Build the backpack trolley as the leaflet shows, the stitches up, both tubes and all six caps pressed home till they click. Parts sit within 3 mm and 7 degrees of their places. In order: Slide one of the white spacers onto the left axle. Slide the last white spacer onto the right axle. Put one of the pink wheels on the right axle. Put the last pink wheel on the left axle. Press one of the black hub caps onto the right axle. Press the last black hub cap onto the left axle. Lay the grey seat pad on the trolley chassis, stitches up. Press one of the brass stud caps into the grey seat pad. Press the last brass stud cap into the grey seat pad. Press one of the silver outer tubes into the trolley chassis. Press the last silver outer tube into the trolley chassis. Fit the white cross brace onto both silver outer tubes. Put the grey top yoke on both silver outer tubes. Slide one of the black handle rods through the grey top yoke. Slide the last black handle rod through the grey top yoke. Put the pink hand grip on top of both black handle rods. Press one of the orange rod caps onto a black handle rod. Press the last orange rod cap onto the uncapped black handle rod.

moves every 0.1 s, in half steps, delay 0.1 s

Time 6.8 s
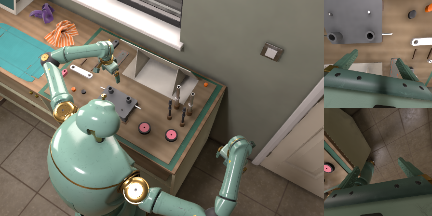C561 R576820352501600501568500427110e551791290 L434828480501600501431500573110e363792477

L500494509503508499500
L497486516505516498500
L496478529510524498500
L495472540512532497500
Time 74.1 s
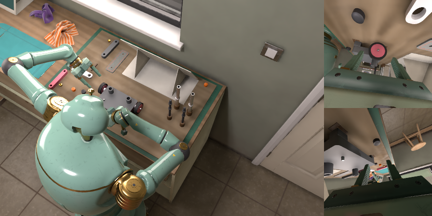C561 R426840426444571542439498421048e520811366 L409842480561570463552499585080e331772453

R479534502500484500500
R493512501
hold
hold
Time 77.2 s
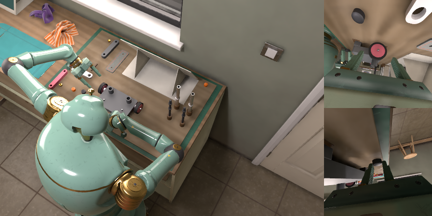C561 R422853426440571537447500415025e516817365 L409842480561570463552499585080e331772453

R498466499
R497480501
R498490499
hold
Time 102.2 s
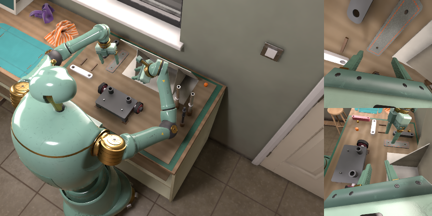C561 R465819476436569534529480594038e509814394 L427847519507598480597489479082e364804491

L523500541522532504500
L522500539521530503500
L521500532516528503500
L515500525514522502500
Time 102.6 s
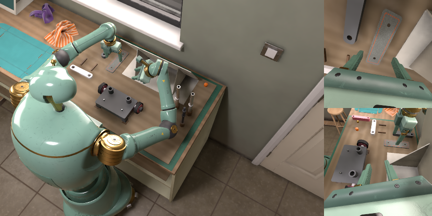C561 R465819476436569534529480594038e509814394 L431848528501600493590496456082e373802489

L510498516511514501500
L505498509
L501498503503502499500
hold
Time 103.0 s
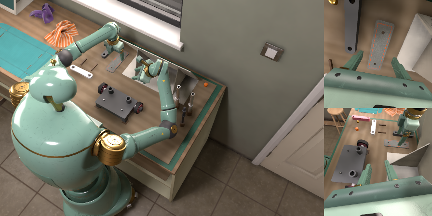C561 R465819476436569534529480594038e509814394 L433847531499600499585500448082e375801489

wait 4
R499498497
hold
hold
R498500499
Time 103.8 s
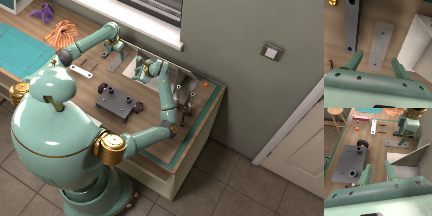C561 R465819476436569534529480594038e509814394 L433847531499600499585500448082e375801489

hold
L500504500
L501512498
L501524498
L501538498
L503542499
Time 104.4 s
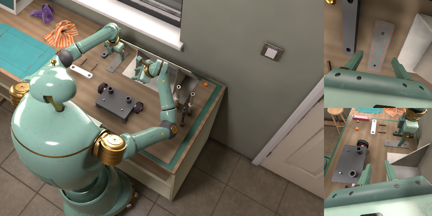C561 R465819476436569534529480594038e509814394 L434850531499600499585500448082e375802488

L501538498
L500528500
L500518500
L501508498
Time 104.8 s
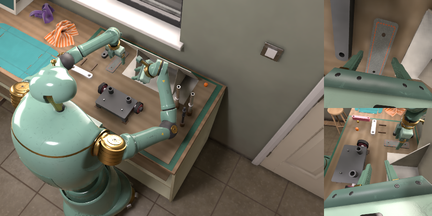C561 R465819476436569534529480594038e509814394 L434859531499600499585500448082e376805487

hold
hold
hold
L498500499500500500460
L498500499500500500460
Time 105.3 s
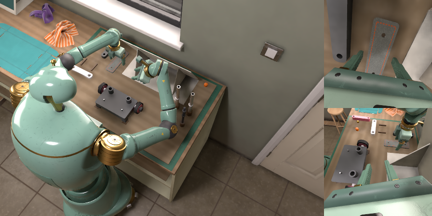C561 R465819476436569534529480594038e509814394 L434859531499600499585500448082e376806487

L500498500500500500460
L500498500500500500490
L500492500500500500490
L500484500500500500490
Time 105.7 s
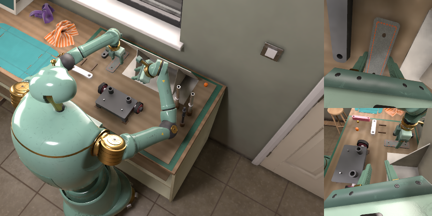C561 R465819476436569534529480594038e509814394 L434859531499600499585500448055e376806487

L500470500
L498460499
L498456499
L498464499
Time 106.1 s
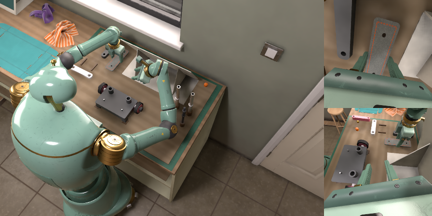C561 R465819476436569534529480594038e509814394 L434854531499600499585500448055e376804488

L500478500
L500490500
hold
hold
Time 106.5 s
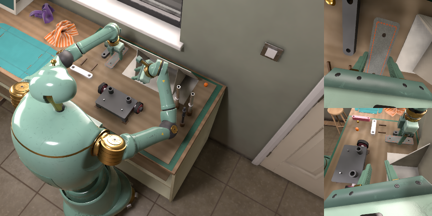C561 R465819476436569534529480594038e509814394 L434849531499600499585500448055e376802488

hold
L490486482
L479472464
L463454441
L453442425499504502500
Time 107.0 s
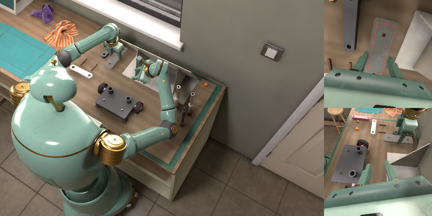C561 R465819476436569534529480594038e509814394 L431846526500600500585500448055e367804491

L456440414497512501500
L465444409497524503500
L477450401497540503500
L487456395497554503500
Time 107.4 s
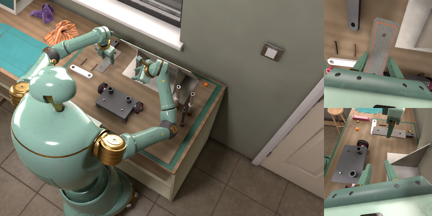C561 R465819476436569534529480594038e509814394 L424834509500600501578501438055e355799494

L495458392497564501500
L499458392497570501500e506460507
L503462389497572501500e516454508
L505466388499574502500e529458504
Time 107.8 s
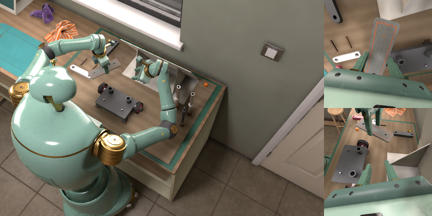C561 R465819476436569534529480594038e509814394 L423825487499600501542501409055e356791496

L512474389499574502500e545472499
L520480390497572501500e556474493
L532488392497572501500e575484486
L542496394498572499500
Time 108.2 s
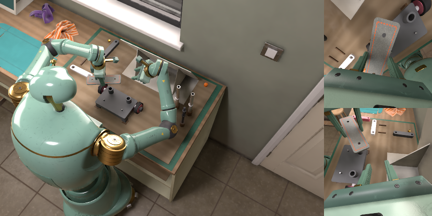C561 R465819476436569534529480594038e509814394 L427821464499600501491501400055e367786494

L543512406498564499500e581510471
L537530425498552499500e564524470
L524560454500532500500
L511582481500514500500
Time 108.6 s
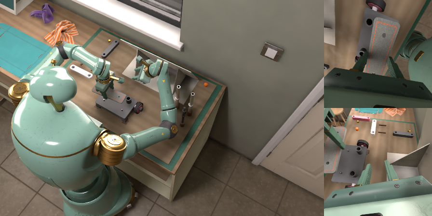C561 R465818476436569534529480594038e509814394 L436825447499600501451500413055e381791489

L502576496498504499500
L498556499
L496534498
L496518498
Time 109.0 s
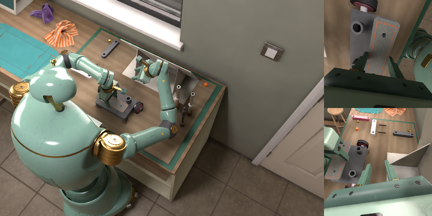C561 R465819476436569534529480594038e509814394 L436838446499600500448500415055e380802487

L498508499
hold
hold
hold
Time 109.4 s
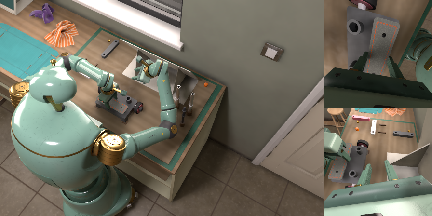C561 R465819476436569534529480594038e509814394 L436841446499600500448500415055e379804486

L501510498
L503520499501500498500
L502524501
L500520500
L498516499e497522492
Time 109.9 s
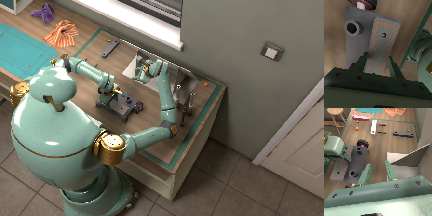C561 R465819476436569534529480594038e509814394 L437844446500600501448500415055e378807485

L499512497
hold
hold
hold
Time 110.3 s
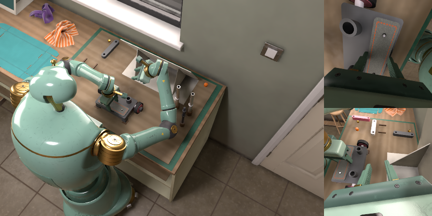C561 R465819476436569534529480594038e509814394 L437847446500600501448501415055e378811484

L498498499500502500514
L498498499500500500513
hold
L500500500
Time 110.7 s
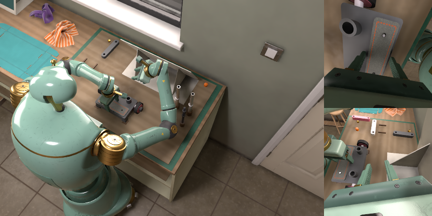C561 R465819476436569534529480594038e509814394 L436847446500600501448501415068e378811484

L500492500
L500478500
L496460500499502497472
L488442501496502494500
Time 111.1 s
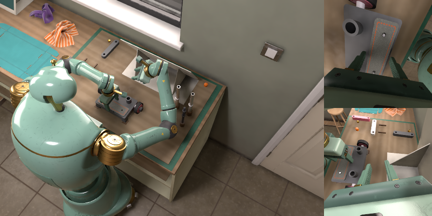C561 R465819476436569534529480594038e509814394 L436843446500600501448501415040e378807485

L475432506492496488500
L465430515487490481500
L455430521484476482500e428480528
L451432526486454491500e431458530
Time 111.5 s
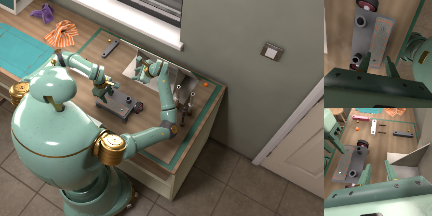C561 R465819476436569535529480594038e509814394 L431830448511599495452500412040e371802490

L451434526488436501500
L451434526488426508500
L448438527488424508500
L445444530488422508500
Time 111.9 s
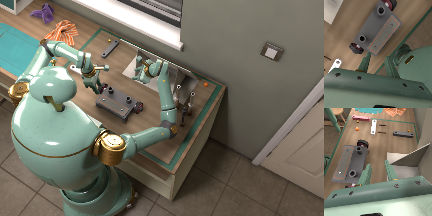C561 R465819476436569535529480594038e509815394 L420816454514599492496492400040e358789496

L439456532488422508500
L434468533488424508500
L428480537488424508500
L423492539488422508500
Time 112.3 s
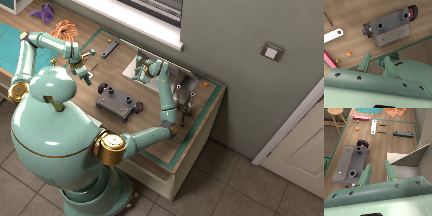C561 R465819476436569535529480594038e509815394 L405808461515599491554485417040e334774496

L420498540487422509500
L421498538487422509500
L423500539488422508500
L423504539488422508500
